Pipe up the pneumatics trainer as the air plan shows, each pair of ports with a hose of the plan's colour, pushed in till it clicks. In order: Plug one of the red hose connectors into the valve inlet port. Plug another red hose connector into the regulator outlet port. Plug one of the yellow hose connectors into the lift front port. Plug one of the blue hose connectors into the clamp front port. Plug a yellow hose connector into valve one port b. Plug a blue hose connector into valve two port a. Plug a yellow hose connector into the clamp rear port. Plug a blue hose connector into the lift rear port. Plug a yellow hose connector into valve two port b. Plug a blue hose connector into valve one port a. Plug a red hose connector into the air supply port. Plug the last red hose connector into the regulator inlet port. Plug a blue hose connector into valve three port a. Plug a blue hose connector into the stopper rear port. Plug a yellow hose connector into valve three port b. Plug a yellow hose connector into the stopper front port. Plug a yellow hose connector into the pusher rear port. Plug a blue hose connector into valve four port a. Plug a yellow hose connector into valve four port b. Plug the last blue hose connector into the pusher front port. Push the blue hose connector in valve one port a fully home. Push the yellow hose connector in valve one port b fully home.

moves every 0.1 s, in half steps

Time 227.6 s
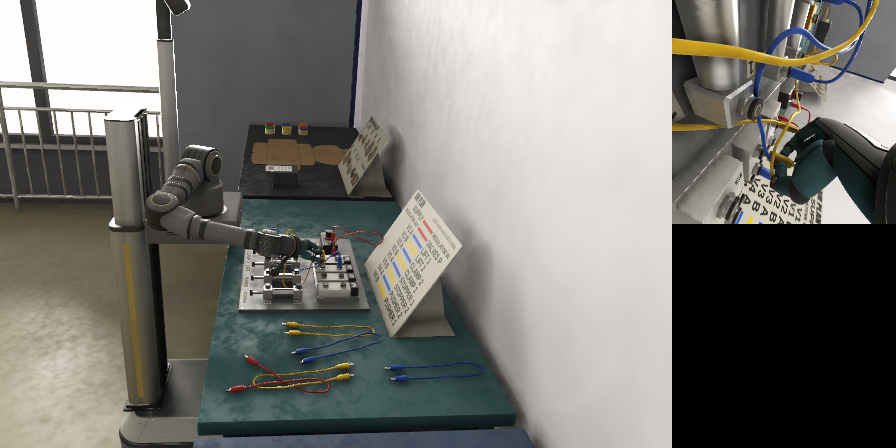C523 R504688628587549501502493600000t512529590i515547593m506538553e388652617

R500518500
R500520500
hold
hold
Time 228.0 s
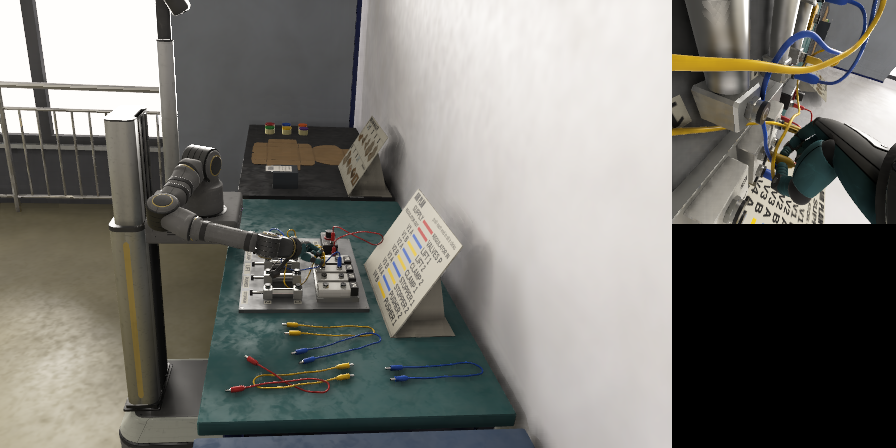C523 R504690628587549502502492600000t511530590i515547592m506538553e389653617

hold
R500506500
R500504500
R500500500
R500498500
hold
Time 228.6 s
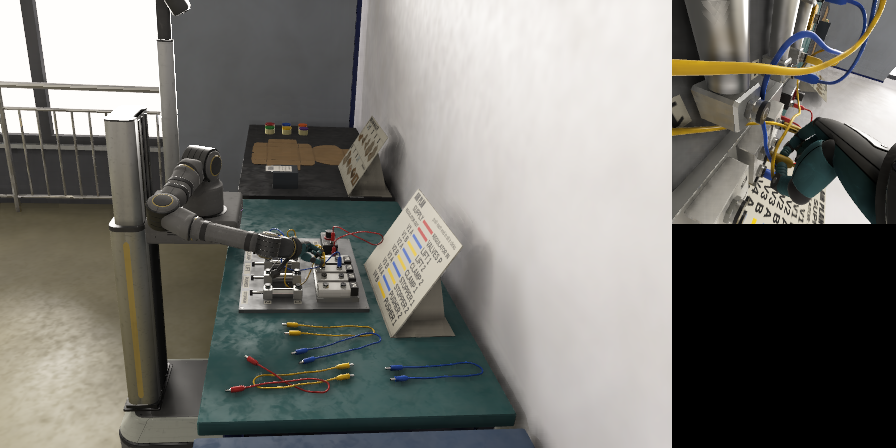C523 R504690628587549502502492600000t512530591i515547592m506538553e389653617

hold
hold
R500500500
hold
hold
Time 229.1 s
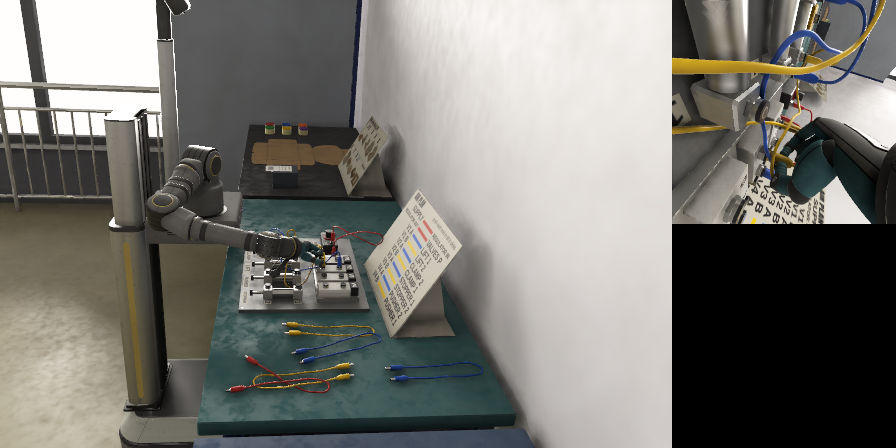C523 R504690628587549502502492600000t513529591i515546592m506538553e389653617

hold
Rt505520487i505480485
Rt503512493i502489492m500499503
R498502501t502499498i500503497m500500506
Rt501492501i498510499m500499509
R498502501t501491501i498511499
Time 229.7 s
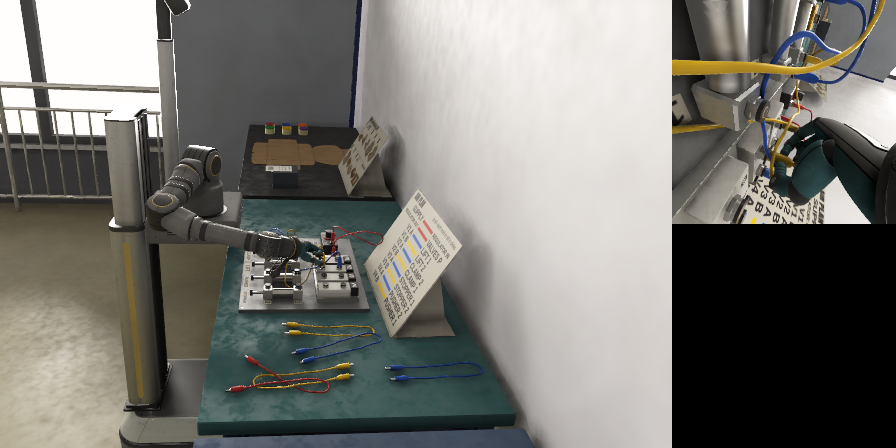C523 R504690628587549502502492600003t513528590i516550591m506537558e389653617

Rt501491502i498510500
Rt502494500i499507500
Ri499505500
Ri499503500
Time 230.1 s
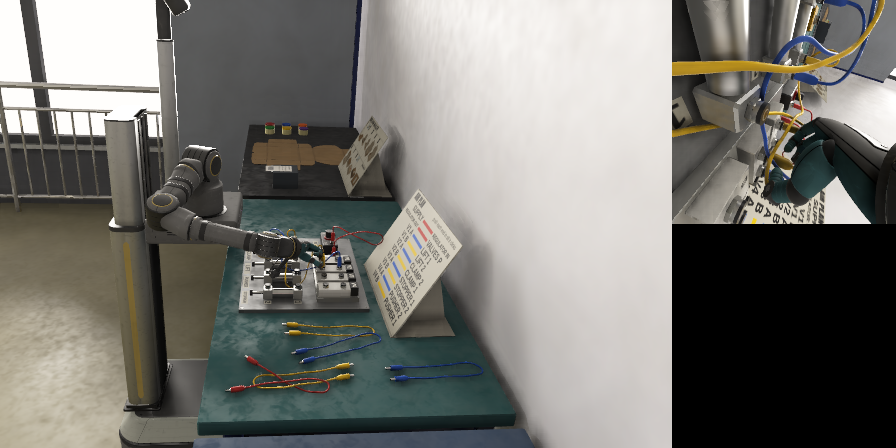C523 R503690628587549502502492600016t514520591i514560591m506536562e389653617

hold
Ri499500500
Ri500499500
Rt500500501i500498500
Rt500501500i500498500
Ri500498500
Ri500498500
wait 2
Rt499500500
R494496501
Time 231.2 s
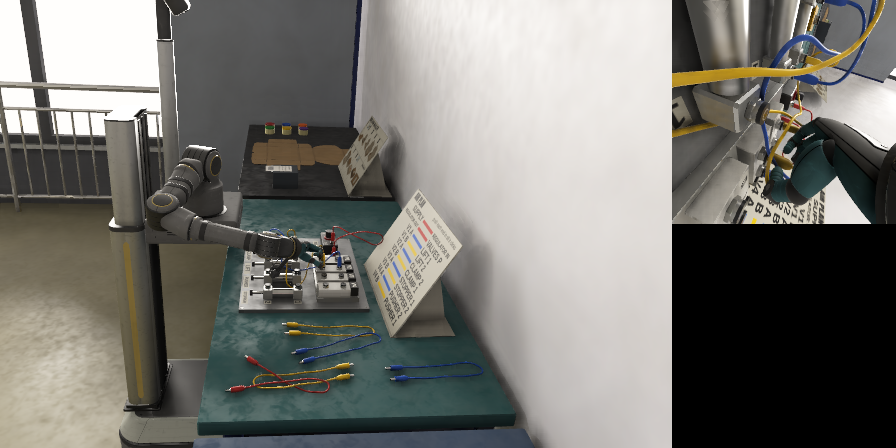C523 R503690628587549502502492600013t514521590i514557591m506536562e389653617

R478482500
R461466499i499500501
R445452499
R443436498t501500500
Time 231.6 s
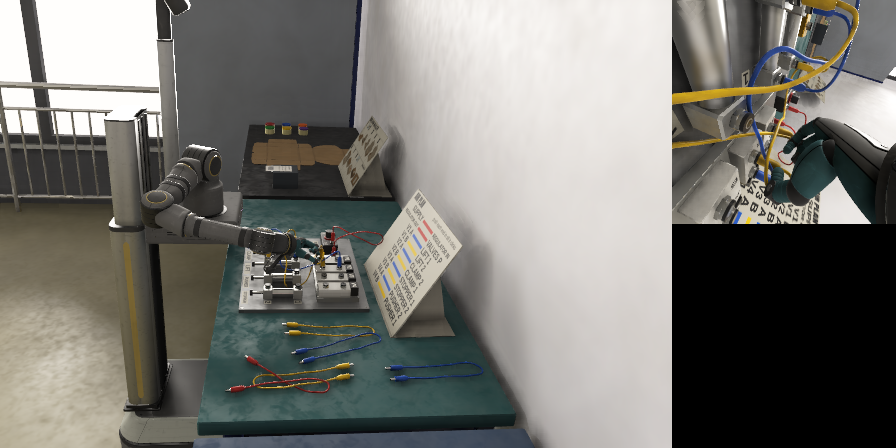C523 R499686628587549501503493600013t514521590i514557592m506536562e384650618

R448418500i500500499
R459406500500502504500i500500499
R474408505499510509500
R488422512499522518500
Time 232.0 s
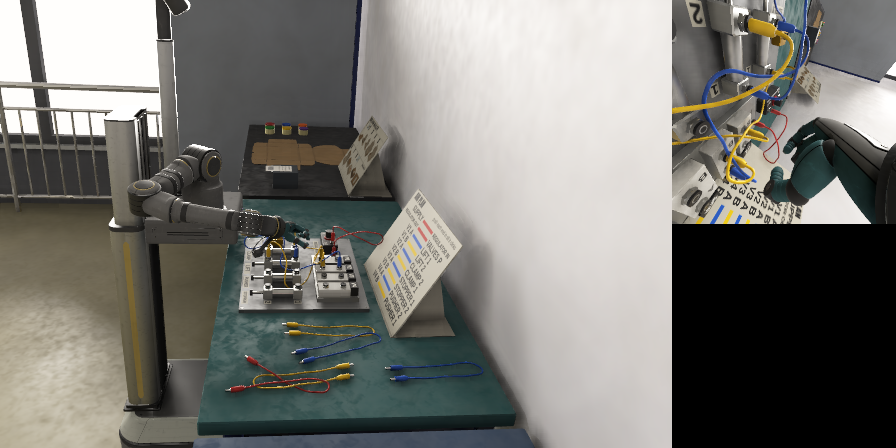C523 R491673628586551500504493600013t514521590i514557591m506536562e376642620

R499442522501530523500
R506460534504536529500
R508470544504538531500
R510476554505540533500
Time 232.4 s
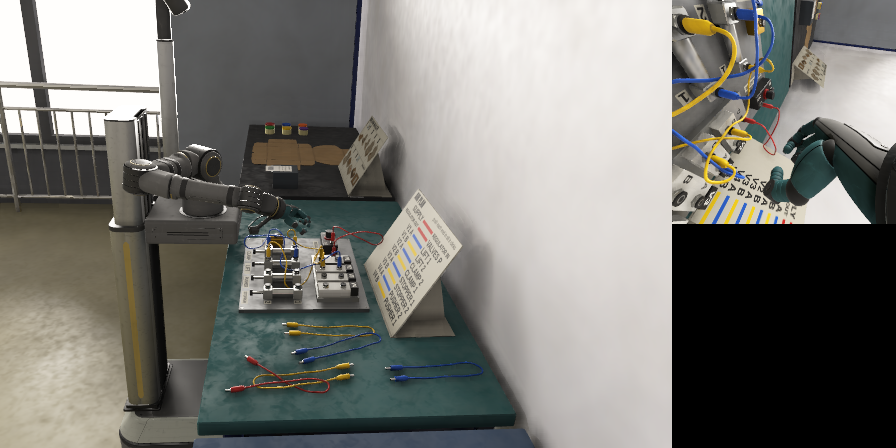C523 R491665631577562486522494597013t514521590i514557591m506536562e374626621

R511480563507540532500
R512482569509542531500
R514484574511540530500
R514486579513540529500
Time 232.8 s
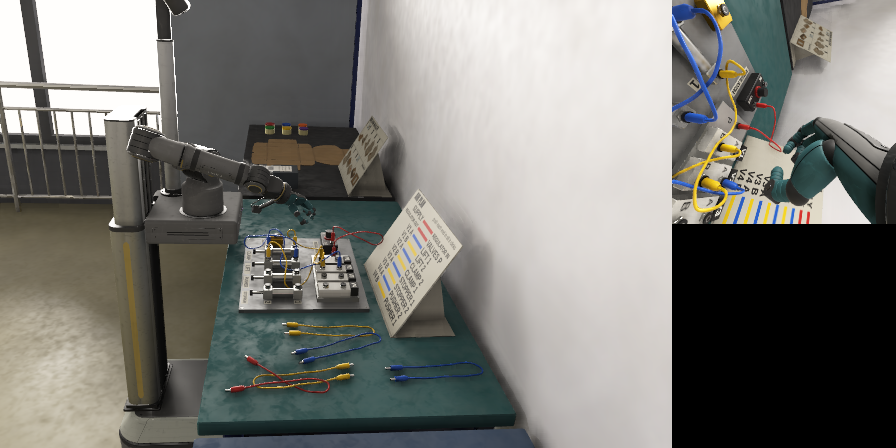C523 R492663640561575474544496590013t514521590i514557591m506536562e379603626

R515488581514540529500
R515490581516540528500
R514492579518540527500
R514494574519540524500
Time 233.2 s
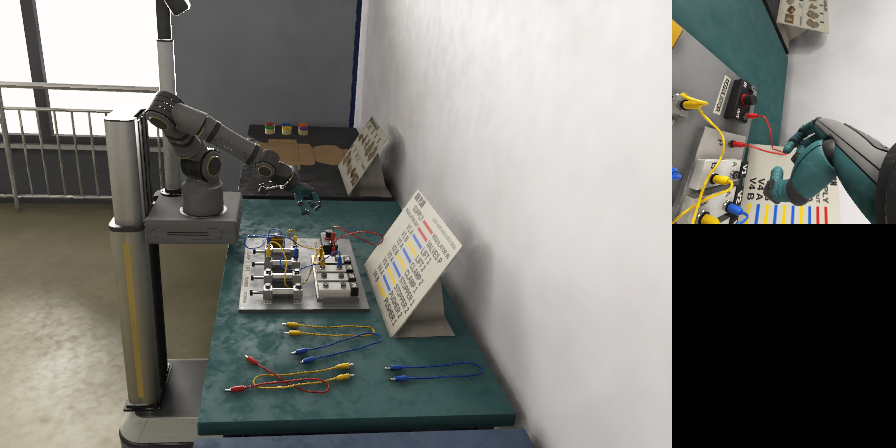C523 R493661653542585469562497578013t514521590i514557591m506536562e390584639

R515494570519540524500
R513496566521540524500
R512496558523540523500
R510498550524540520500
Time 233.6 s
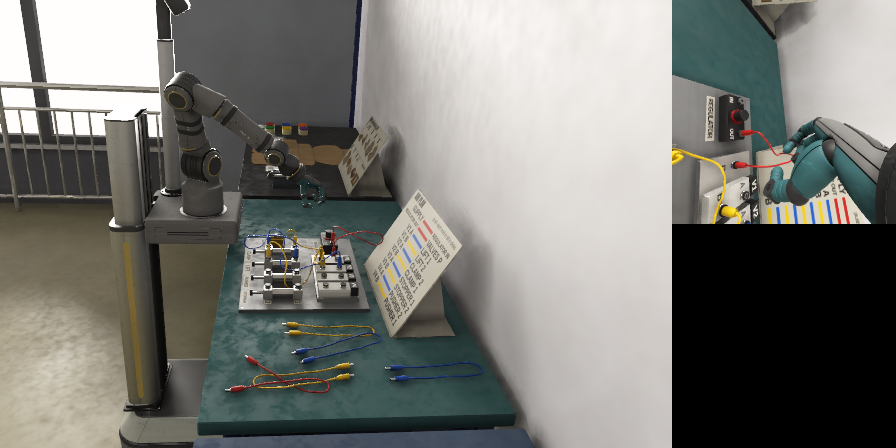C523 R494661663524593471578499563013t514521590i514557591m506536562e399574654

R509498535525538518500
R508498525522534517500
R506498515521528513500
R505498507515520509500
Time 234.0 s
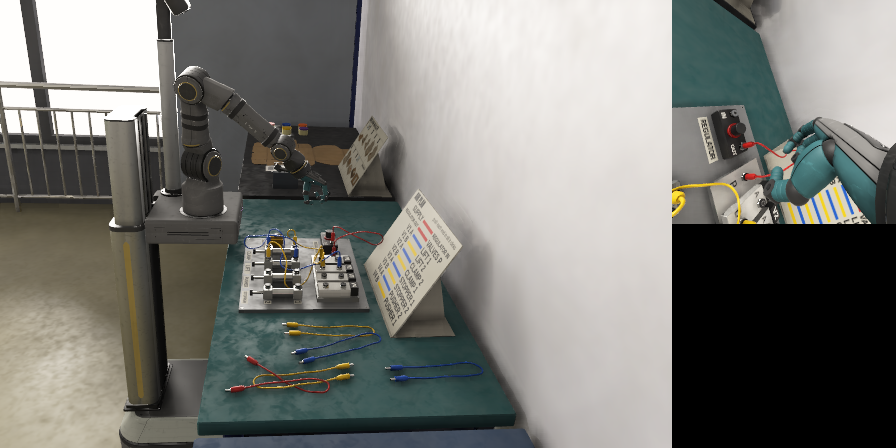C523 R495661668511597480589500546013t514521590i514557591m506536562e403571662

hold
hold
hold
hold
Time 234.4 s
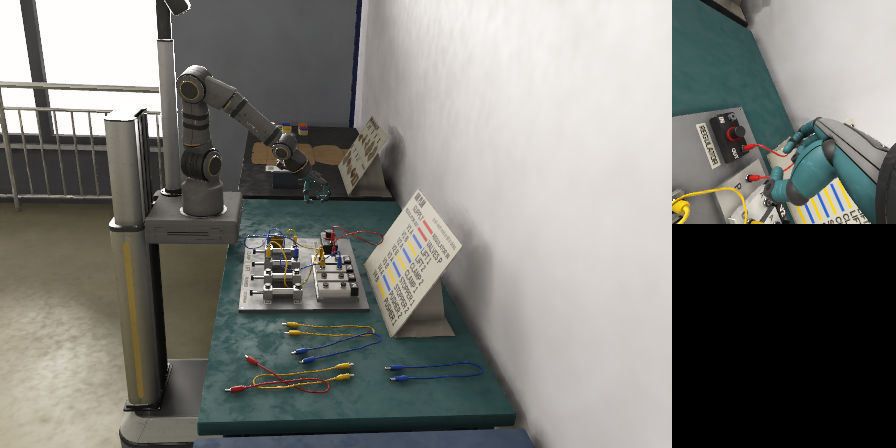C523 R495661669508598483591500542013t514521590i514557591m506536562e404571663

B497500500
B486500500
B470500500
B456499500
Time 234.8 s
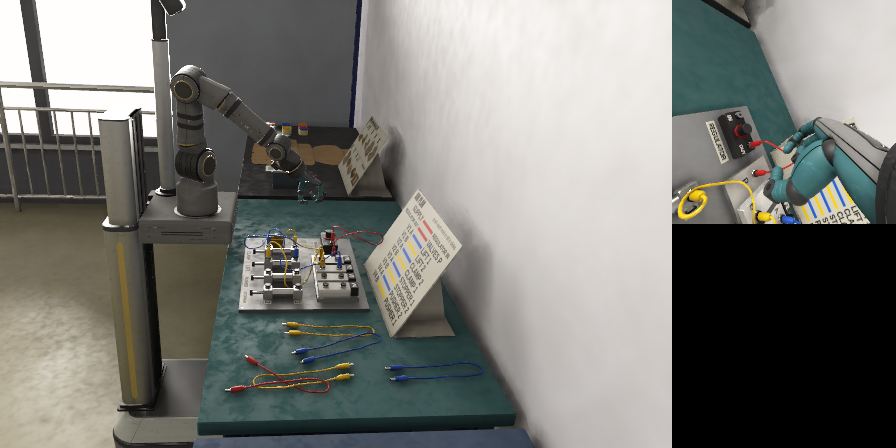C523 R488661668507598483591500542013t514521590i514557591m506536562e398571662

B450499500
B454499500
R503500501 B465500500
B482501500
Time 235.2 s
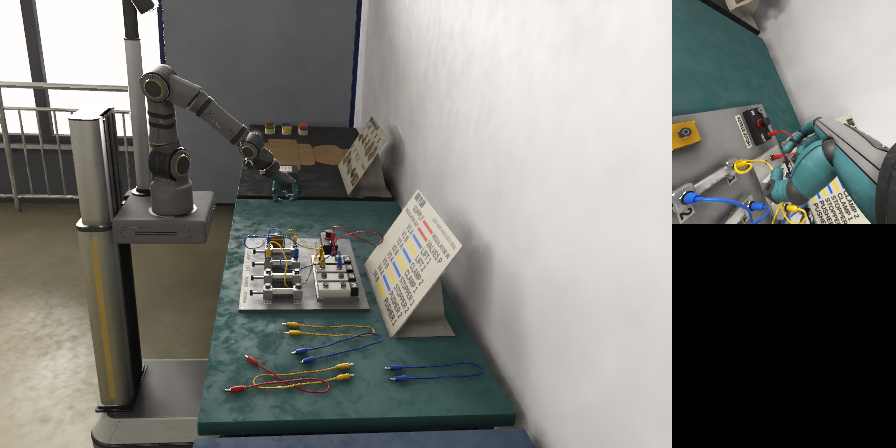C523 R470660666508598483591500542013t514521590i514557591m506536562e380571660

B495507500
B501519500
B501533499
B500547499
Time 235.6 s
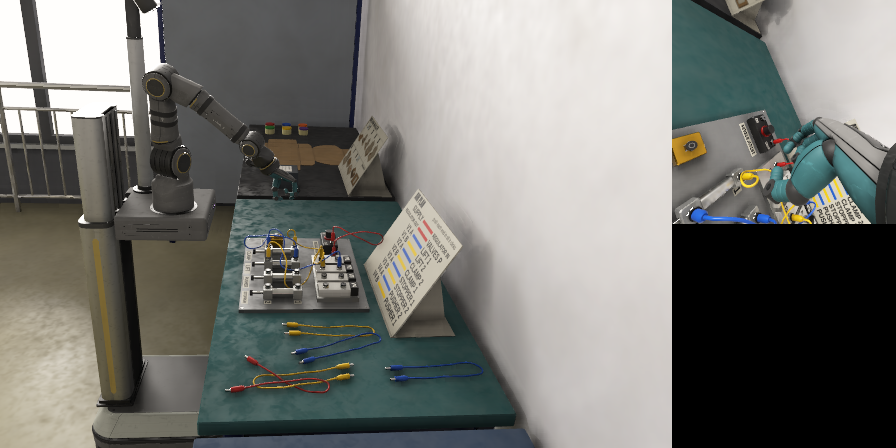C523 R470661675508598483591500542013t514521590i514557591m506536562e378571667

B499557499
B499563499
R501500502 B500564498
B500562498
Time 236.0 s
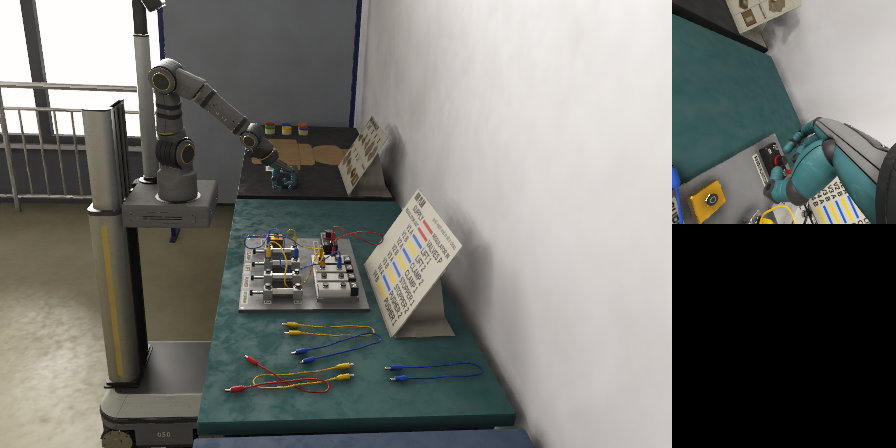C523 R467660700508598483591500541013t514521590i514557591m506536562e376571691

B499556499
B499546499
B500533499
B500518500
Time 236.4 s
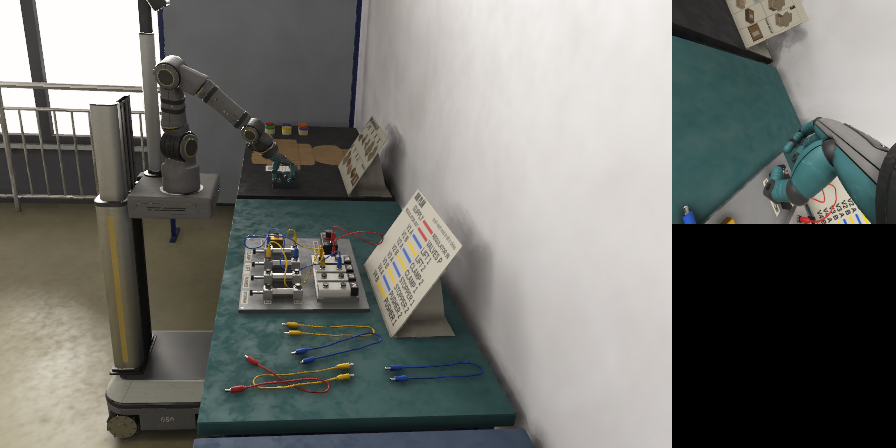C523 R465661717508598483591500541013t514521590i514557591m506536562e374571710

hold
hold
hold
hold
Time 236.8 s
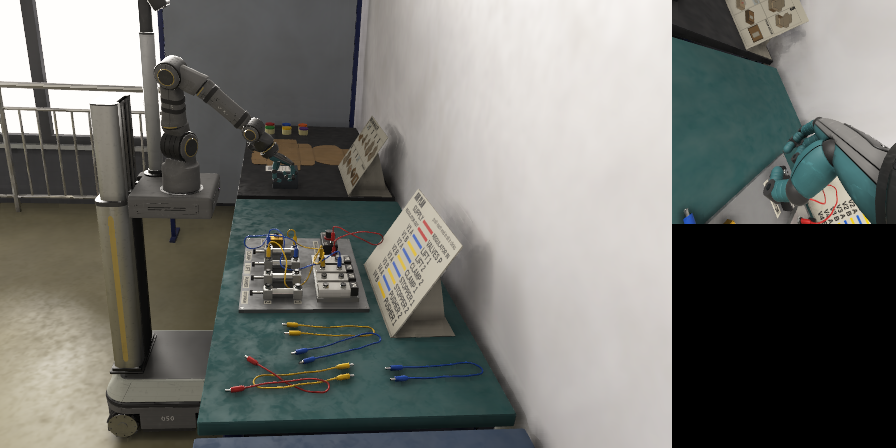C523 R465661717508598483591500541013t514521590i514557591m506536562e374571712

hold
hold
R501500497
R499506494508506503500
R496516484516514506500
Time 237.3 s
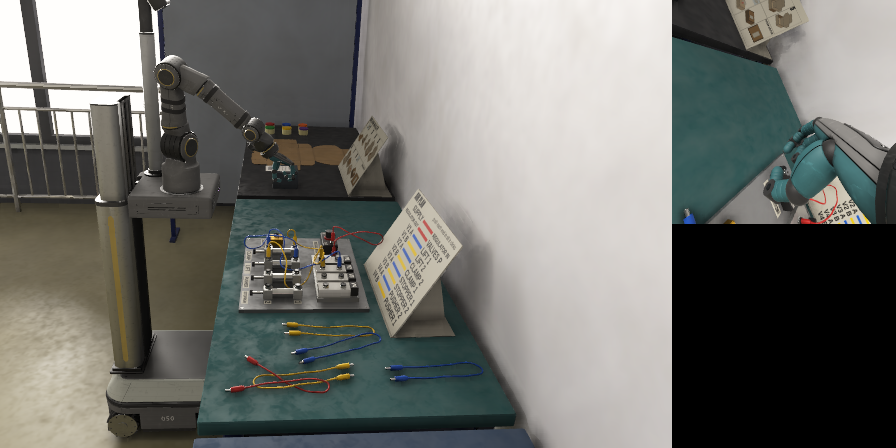C523 R465661717507598483591500541013t514521590i514557591m506536562e374571712

R485540465524522510500
R475566446528528510500
R466590430533530510500
R461606423533528510500
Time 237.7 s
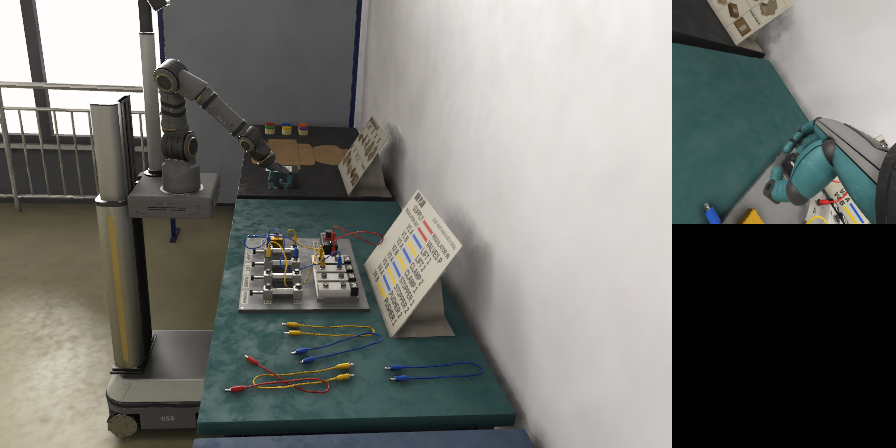C523 R462668711502600497596499529013t514521590i514557591m506536562e375574703

R459614424532526508500
R459614430529526507500
R464606441527524506500
R471596453524522505500
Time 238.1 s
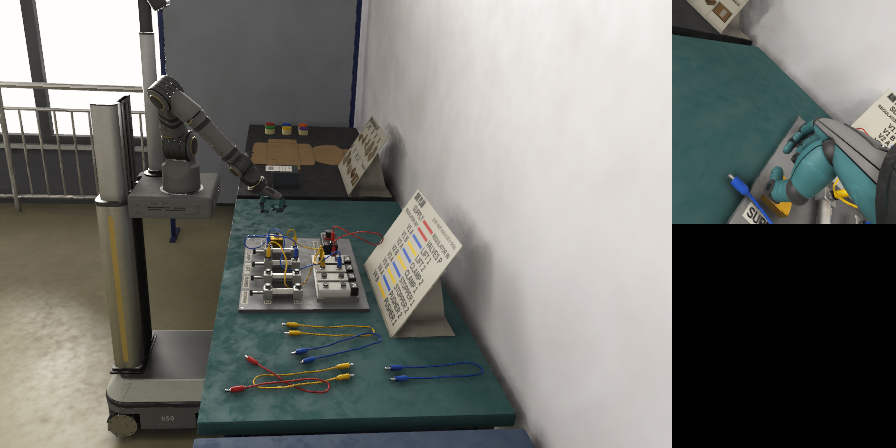C523 R456685700499599513599499515013t514521590i514557591m506536562e375585685

R481582467519520505500
R486566478516516502500
R493544488
hold
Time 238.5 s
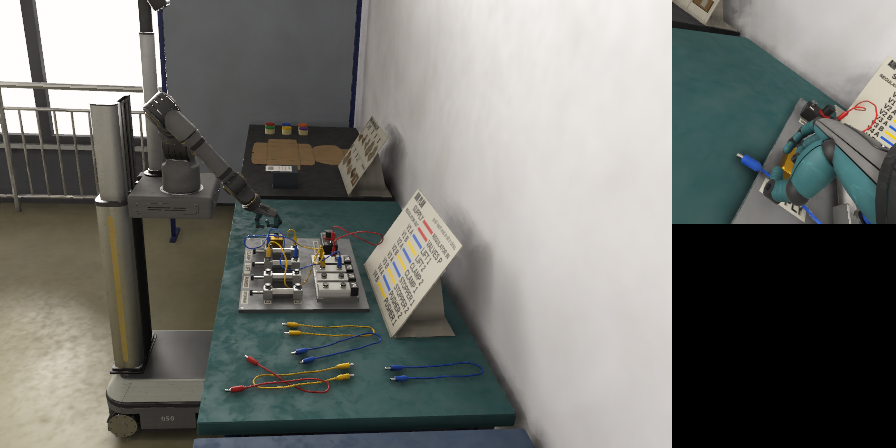C523 R453697696499597523600500506013t514521590i514557591m506536562e375595676

R499510498503502501500
hold
hold
hold
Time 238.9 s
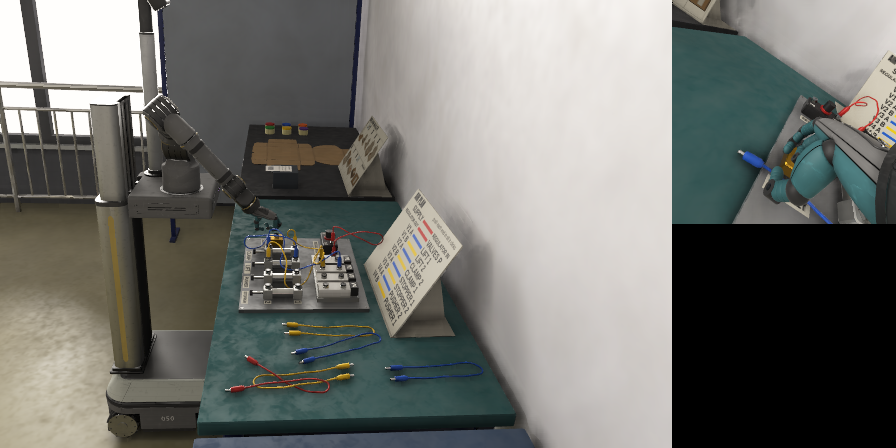C523 R453698696499597525600500505013t514521590i514557591m506536562e375596675

R501514517504504500500
R500528530509510501500
R500538537511512500500
R501540532511510500500
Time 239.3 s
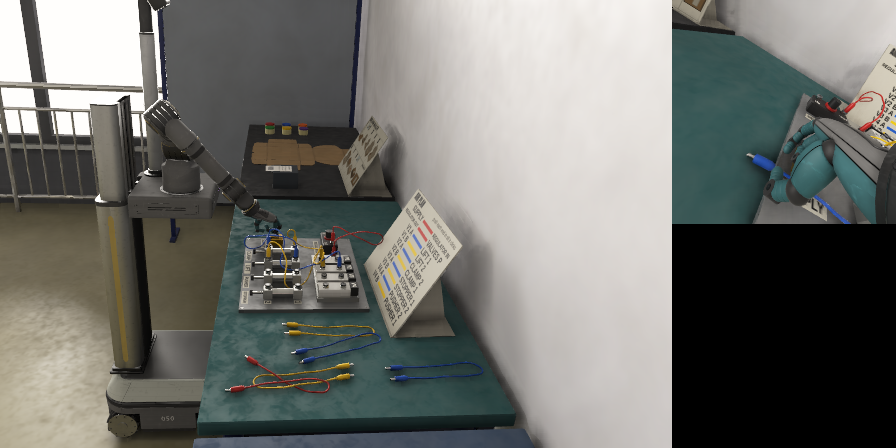C523 R453702700500596528600500501013t514521590i514557591m506536562e376599673

R501538523
R501536517
R501526508
R502516506
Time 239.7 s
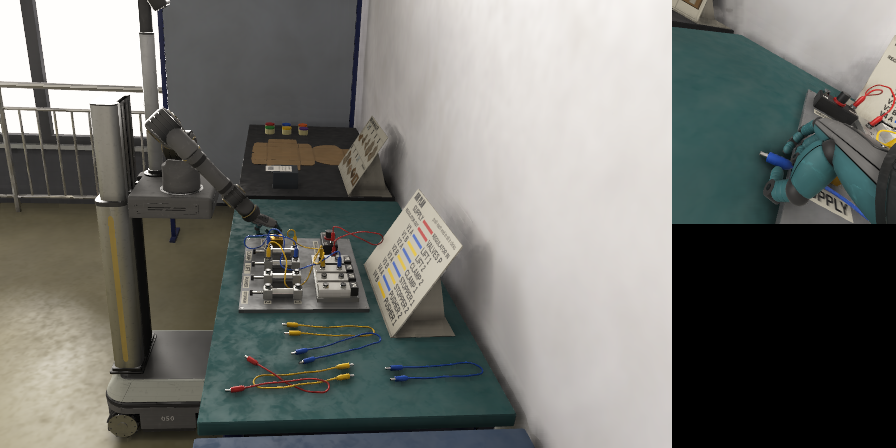C523 R453707702501595531600500499013t514521590i514557591m506536562e377604670

hold
hold
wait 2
Rt500505500i500495500
hold
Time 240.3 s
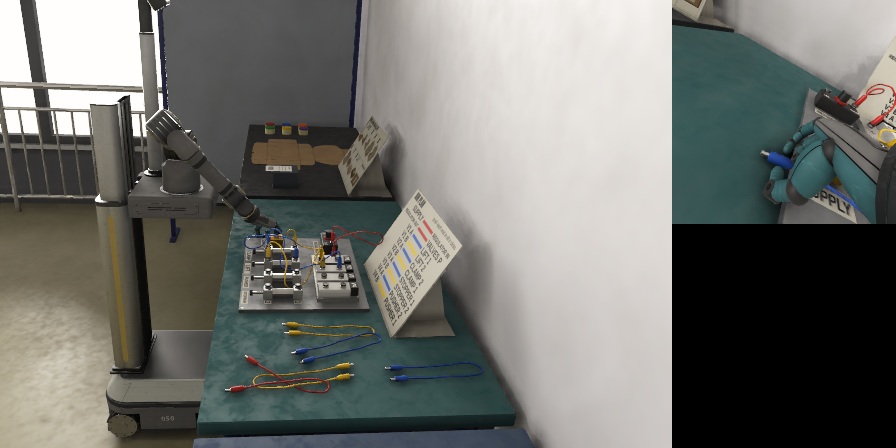C523 R453708702501595531600500499012t514522590i514556591m506536562e378605670

hold
Ri500495500
R500500500i500495500
Rt500502500i501495500
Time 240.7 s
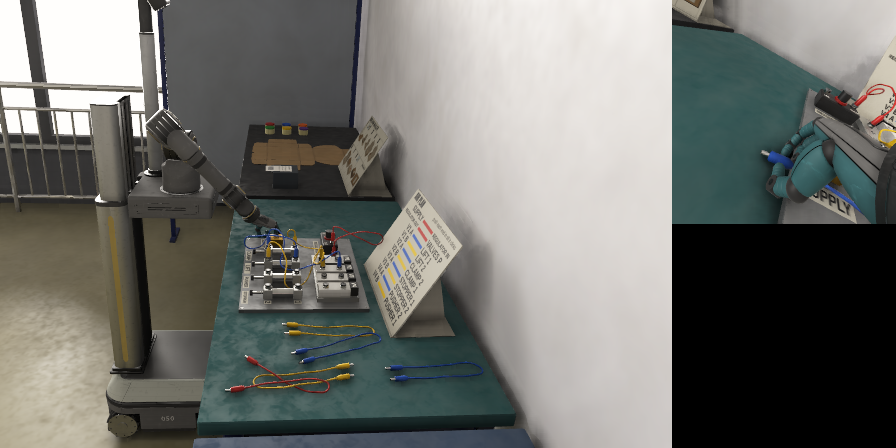C523 R453708702501595531600500499004t514526590i515550592m506536562e378605670

Rt500502500i501495500
Rt500499500i500499500
Rt501506497i501493496m500500499
Rt502514493i503487491m500500497
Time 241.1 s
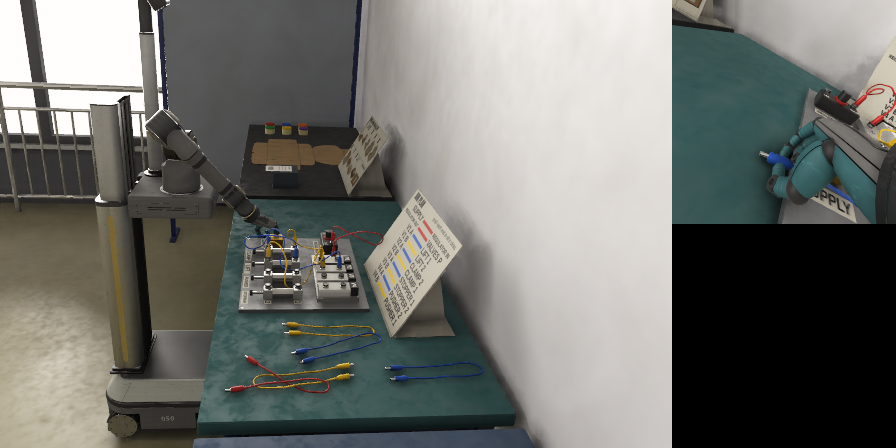C523 R453708702501595531600500499003t514526590i515547592m506536562e378605670

Rt503519489i504484488
Rm500500497
Rt502519489i504483488m500500497
Rt502515493i503486491
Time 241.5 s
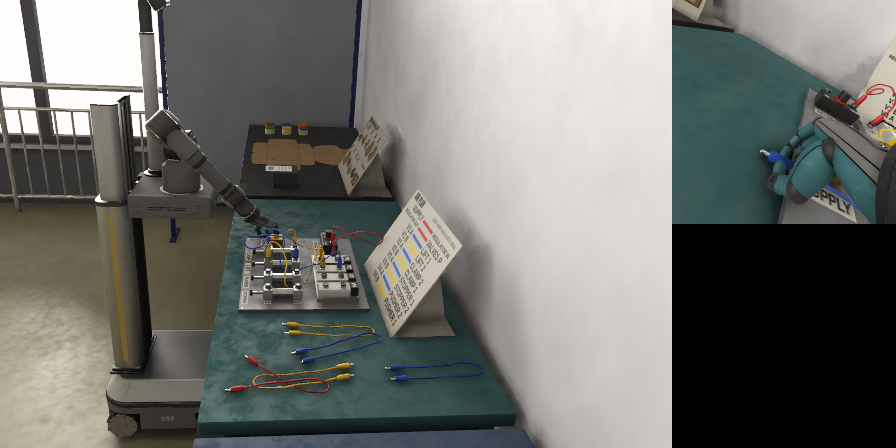C523 R453708702501595531600500499001t515528590i516547591m506536558e378605670

Rt501510495i502489494m500500497
Rt501508496i502491495
Rm500500497
hold
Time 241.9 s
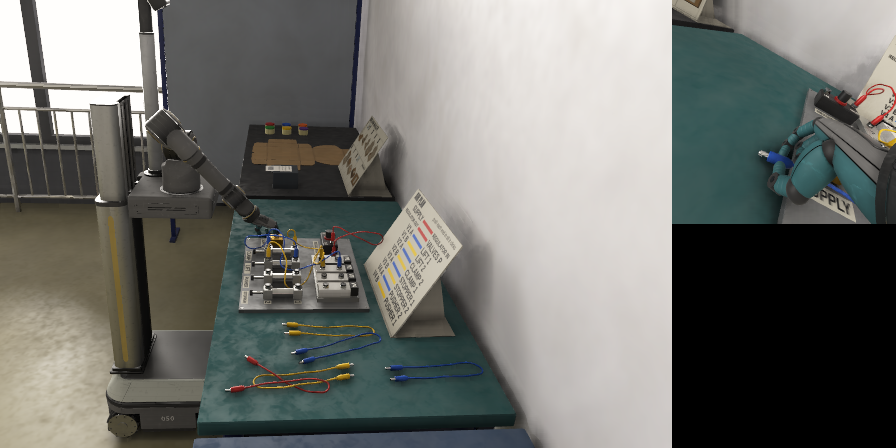C523 R453708702501595531600500499001t515528590i518547592m506536555e378605670

hold
Rm500501499
hold
hold
R503476497496504502500
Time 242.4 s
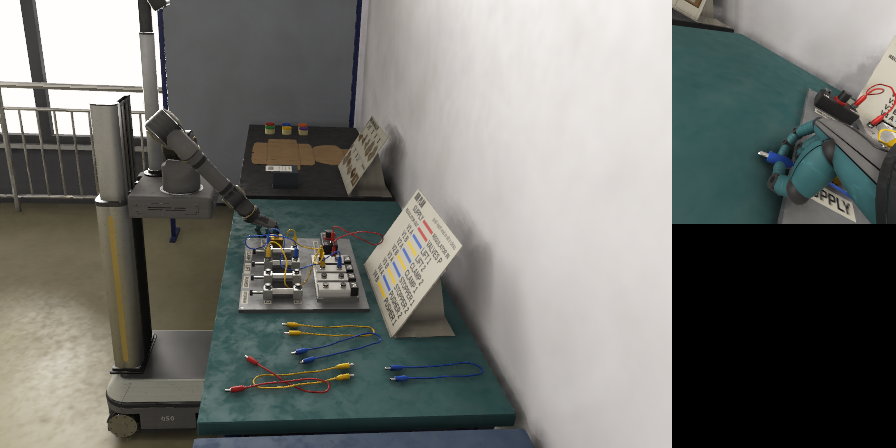C523 R453708702501595531600500499002t515528590i518547592m506537553e378605670

R505452491492508501500
R510428483481514502500
R514418472473520503500
R518414460467526503500
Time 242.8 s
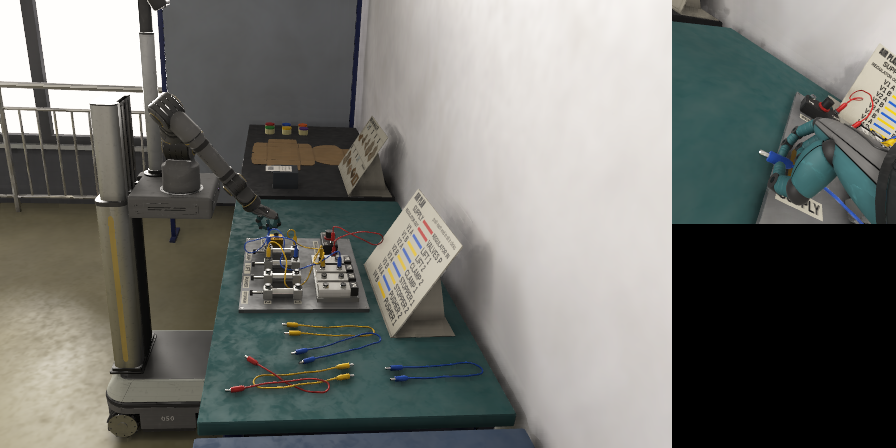C523 R454697699502598521600500491002t514528590i518547592m506537553e378594677

R523416451463528505500t503510495i500490494m500501499
R526420443462528508500
R528428438463528509500
R528438443466526508500t501511495
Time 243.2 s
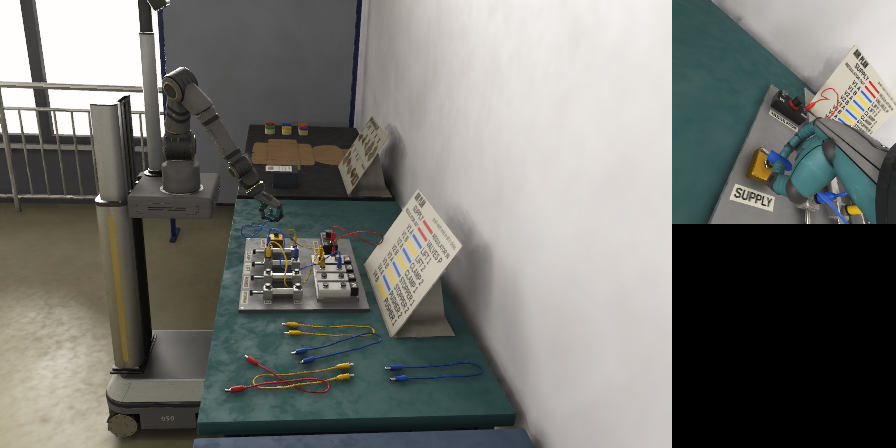C523 R457686690499600502597502477002t516528590i515546592m506538552e384578697

R527448451472522505500t501513494i502488493
R523456458475518507500t501515492i503487491e535478594
R519464464476518506500t502517490i504484488e533488582
R516470467479516507500t502519489i503482486e534494575
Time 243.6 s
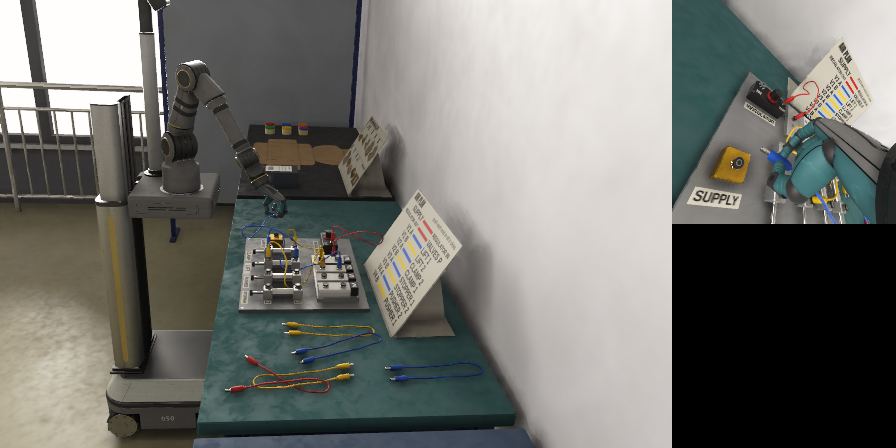C523 R461680683495599489594501466002t516528590i515547592m506538552e390573713

R518472471479516507500e530498565
R518474471479516507500t502518489i504483487e527502554
R517478473478518509500
R512482477476520510500t502516491i503484489
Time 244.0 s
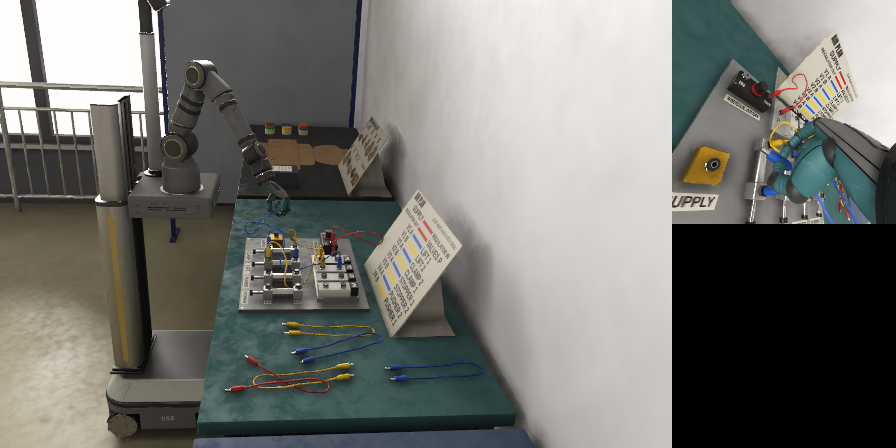C523 R463676678490597479591500458002t516529590i516547592m506538552e395573722

R509488485477520512500t502513493i503487491
R507492491481516510500t501508496i502491495
R505496496486512508500
Ri501491494
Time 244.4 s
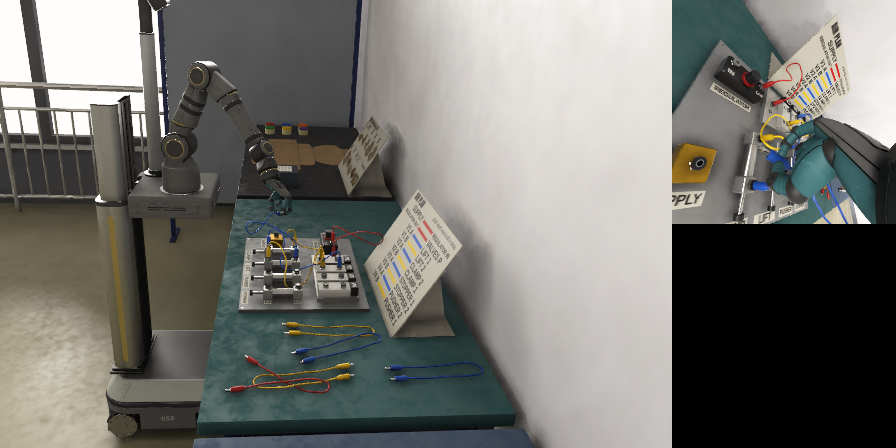C523 R464674676483594470587500451002t516528591i519547592m506538552e397574723

hold
hold
hold
hold
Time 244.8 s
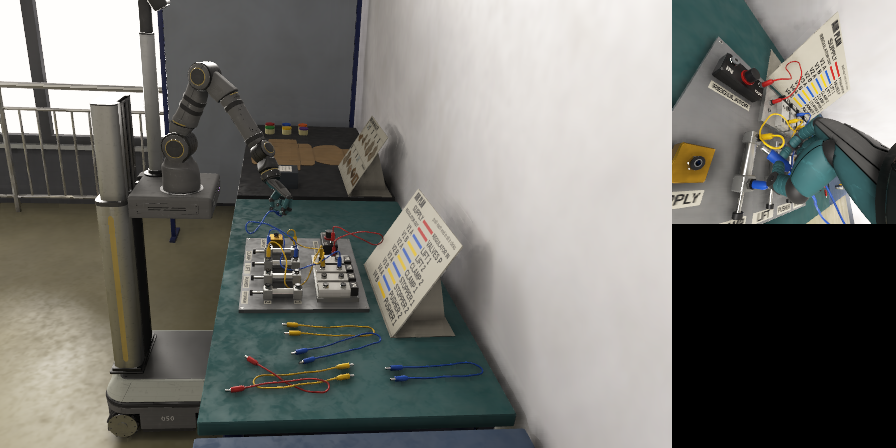C523 R464674676482594470587500450002t516528591i515546592m506538552e397574724

hold
hold
hold
B500497500
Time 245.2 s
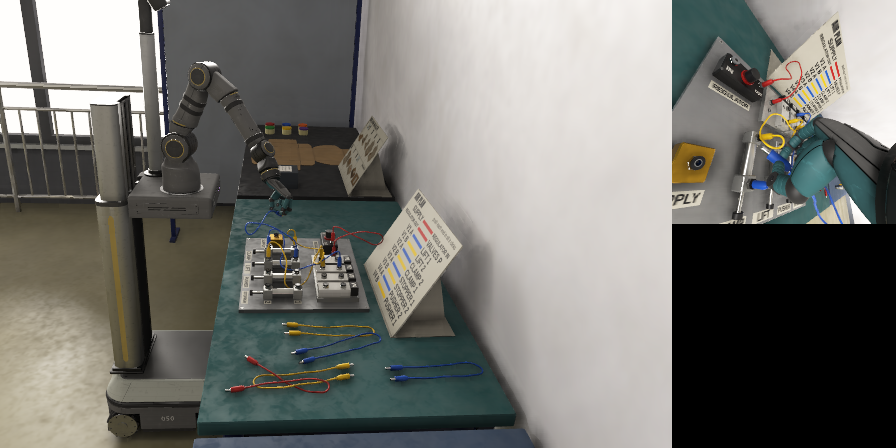C523 R464674676482594470587500450002t516528591i516546592m506538552e397574724

B500485500
B500469499
B501456499
B501453499
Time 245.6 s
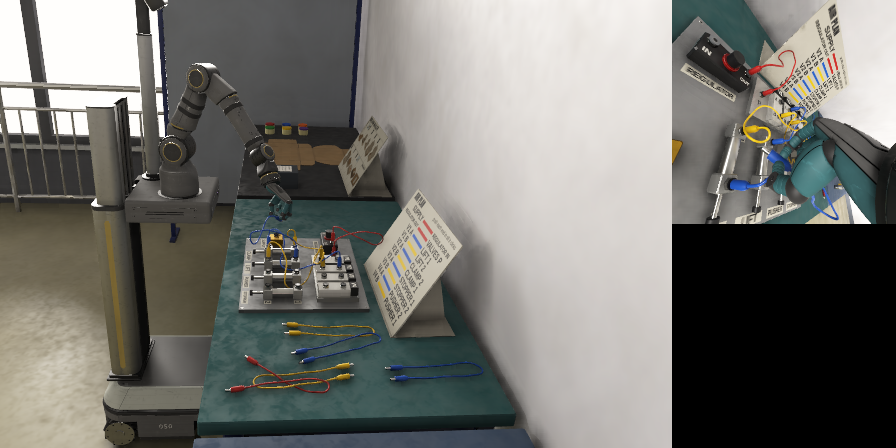C523 R465674663482594470586500450002t516528591i516546591m506538552e399574713

B501461500
B500477500
B505492500
B517500499
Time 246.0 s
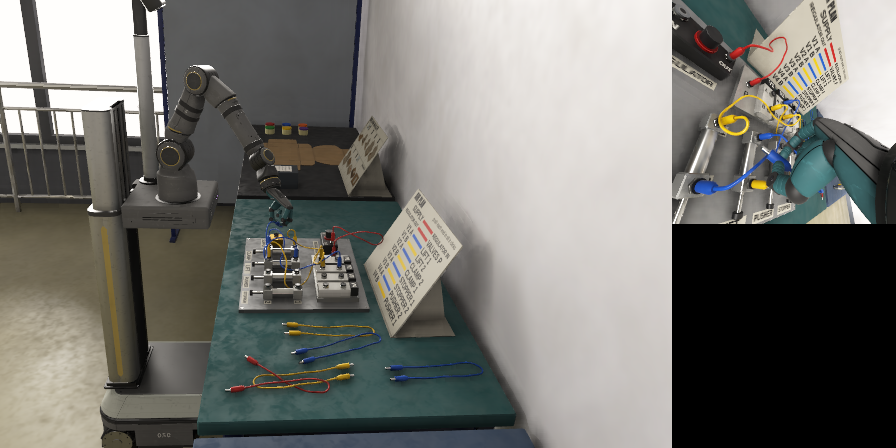C523 R467674654482594470586500450002t516528591i516546591m506538552e400574702

B533502499
B547501499
B556501500
B559501500
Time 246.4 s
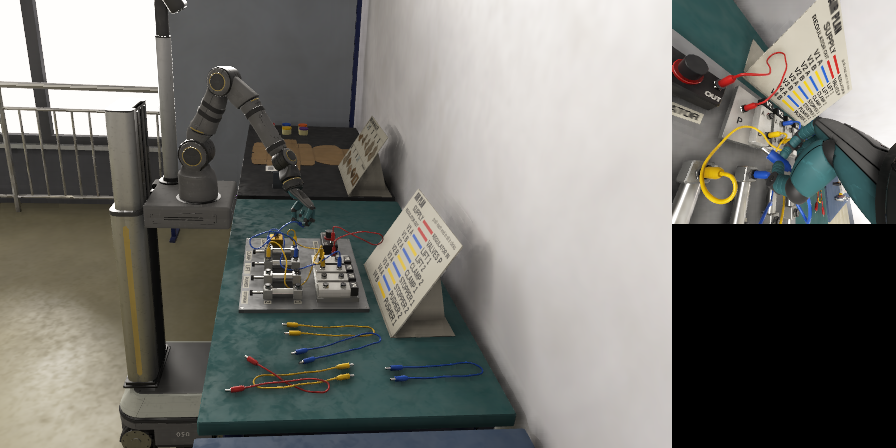C523 R486674657482594470586500450002t516528591i516546592m506538552e417574704

B556501499
B547501499
B534501500
B517500500
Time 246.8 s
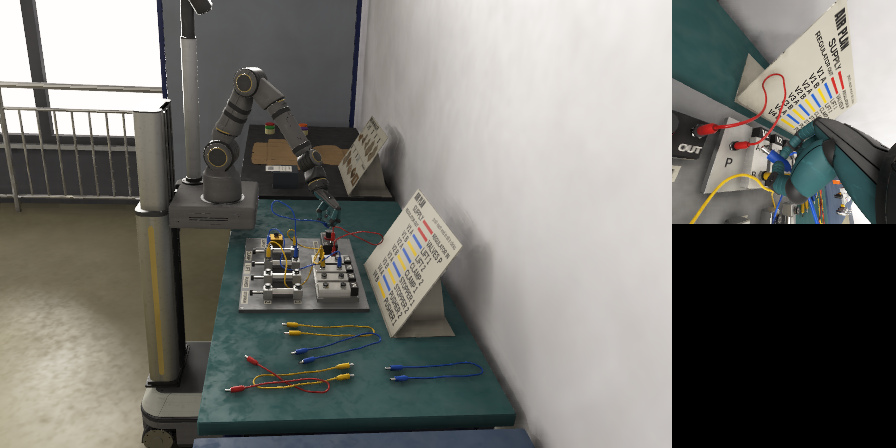C523 R504675658482594470586500449002t516528591i516546592m506538552e436574706

hold
hold
hold
hold
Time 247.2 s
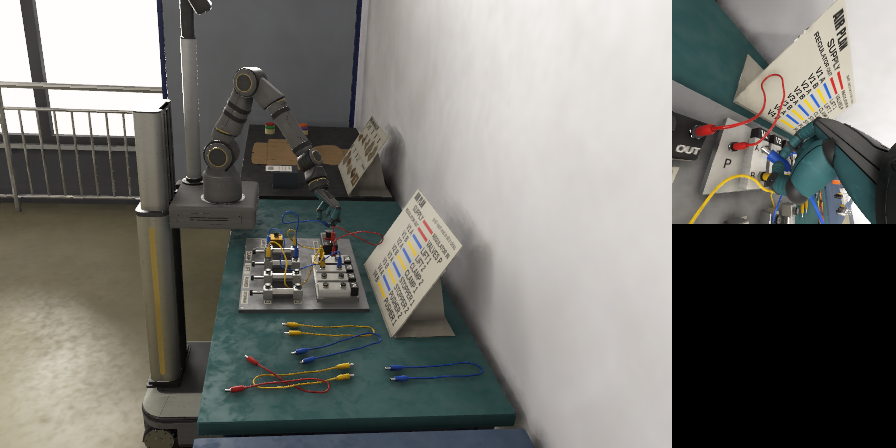C523 R504674658482594470586500449002t516528591i516546592m506538552e437574706

hold
hold
Rt500509495i502492495
hold
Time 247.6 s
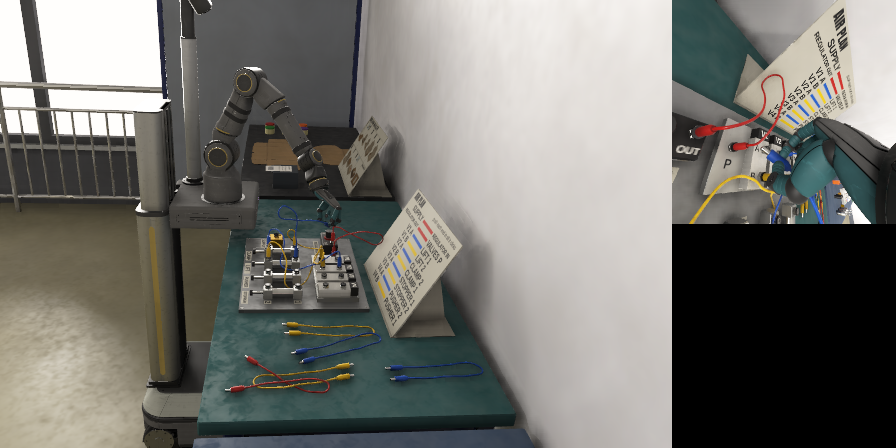C523 R504674658482594470586500449002t516528590i517546592m506538552e437574706

hold
hold
hold
hold
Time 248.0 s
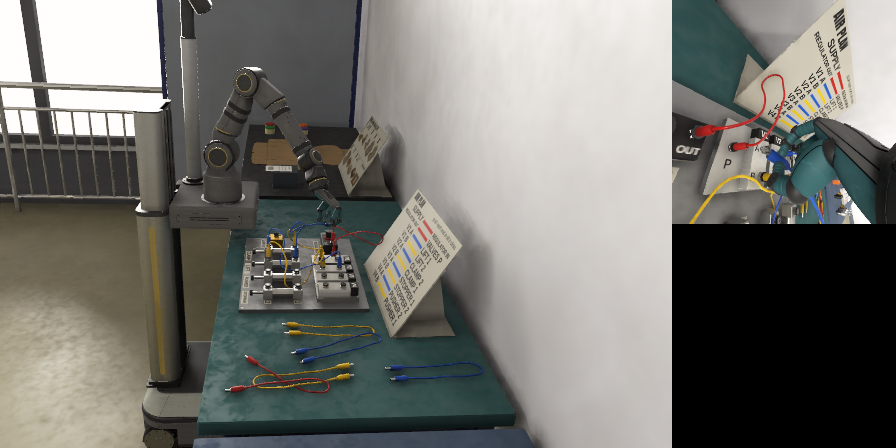C523 R504674658482594470586500449002t515528590i519546592m506538552e437574706

hold
hold
hold
hold
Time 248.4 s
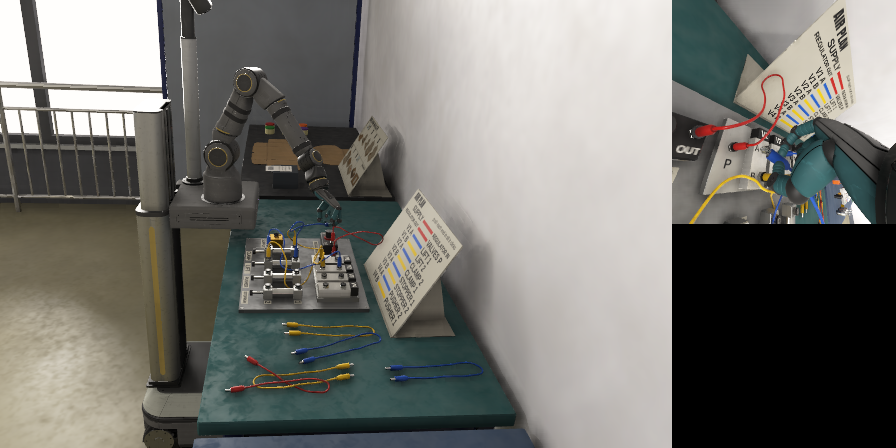C523 R504674658482594470586500449002t515528590i519546592m506538552e437574706

hold
hold
R502500499493506505500
R504500498486512508500
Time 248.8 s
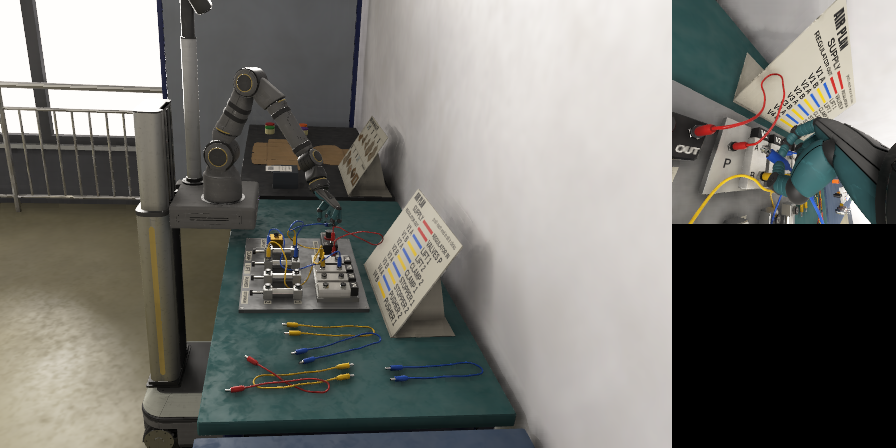C523 R503674658481593469586500448002t515528590i519546592m506538552e438574706

R508502494478520514500
R511502489473524518500
R514502483470528521500
R517502478469528524500
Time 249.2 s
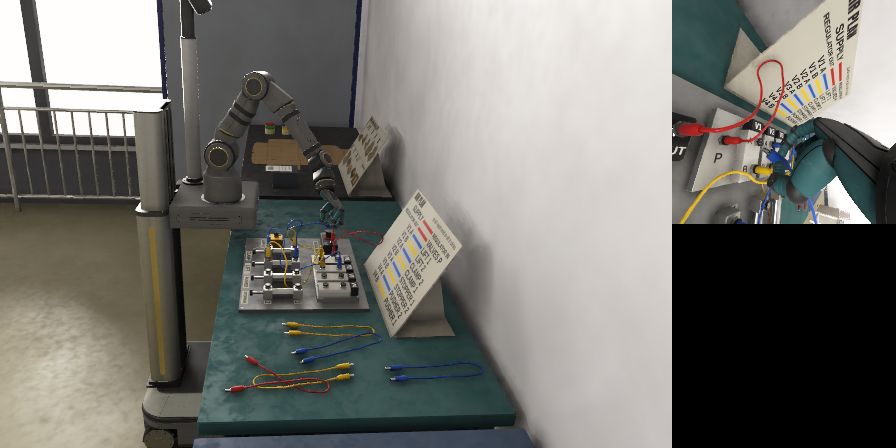C523 R505674656468586460578500438002t515528590i519546592m506538552e444577708

R519504472470530526500
R522508469471530528500
R522510465473530529500
R521512463473530529500t502510495i499490494
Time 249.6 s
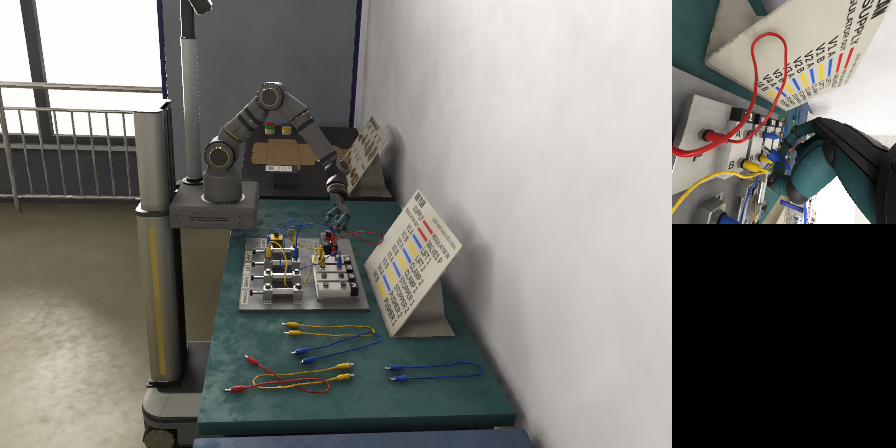C523 R507675651449573454567500426002t515528590i519546592m506538552e455585708

R521516463474530531500t502509496i499491495
R521518463475530533500t502510495i499490494
R520522465477530532500t502512494i500489493
R519526468479528533500t502510495i499490494
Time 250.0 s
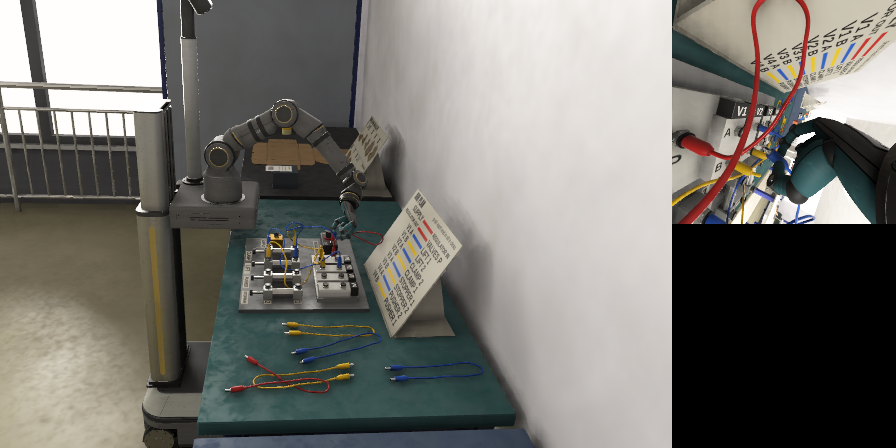C523 R510677645431557456554500416002t516528590i519546592m506538552e467598707

R514528472481526532500t502509495i498491494
R512530477484524529500
R508532483488520523500i502492495
R506532489490514517500
